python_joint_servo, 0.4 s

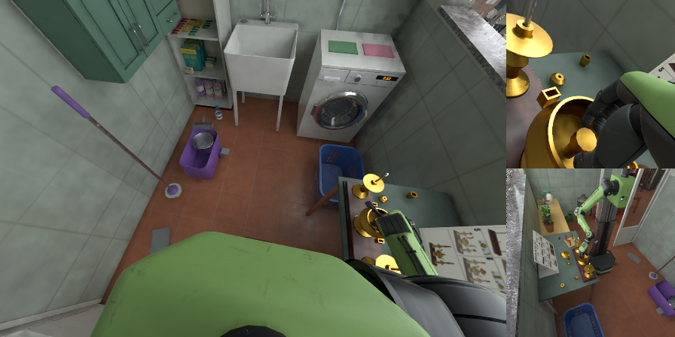R joints -22 43 103 -67 82, 342 -469 179, 2 -4 -100, 50 -86 5, 34, tips 15 23 124, 24 70 126, 6 73 125, -10 40 62. Torso joints 850. Base. Camera 113 11 886, 47 9 -88, 18 -98 0
arm.servo_j([-0.392, 0.754, 1.801, -1.177, 1.426])
arm.gripper.move(0.034)
arm.move_thumb(0.015, 0.023, 0.124)
arm.move_index(0.024, 0.070, 0.126)
arm.move_middle(0.006, 0.073, 0.125)
arm.move_ring(-0.010, 0.040, 0.062)
torso.move(0.850)
base.move(0.000, 0.000, 0.000)

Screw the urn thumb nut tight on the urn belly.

arm.servo_j([-0.520, 0.848, 1.794, -0.783, 0.898])
arm.gripper.move(0.022)
arm.move_thumb(0.015, 0.029, 0.124)
arm.move_index(0.023, 0.064, 0.126)
arm.move_middle(0.006, 0.066, 0.125)
arm.move_ring(-0.010, 0.040, 0.066)
